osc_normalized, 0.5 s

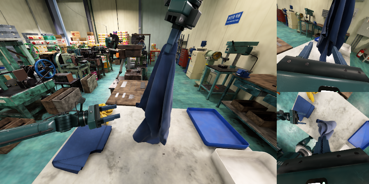R 499 -71 622, 10 24 -96, 76 -65 -9, 3. L 458 151 344, 48 -87 -6, -88 -48 -1, 65. Base. Head 5 30. Camera 120 8 655, 86 8 -50, 9 -100 0

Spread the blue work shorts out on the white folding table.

[0.002, -0.002, 0.001, 0.008, 0.043, -0.324, 0.99, -0.074, -0.084, -0.014, -0.047, -0.016, 0.231, -0.23, 0.000, 0.000, 0.000, 0.000, 0.000]
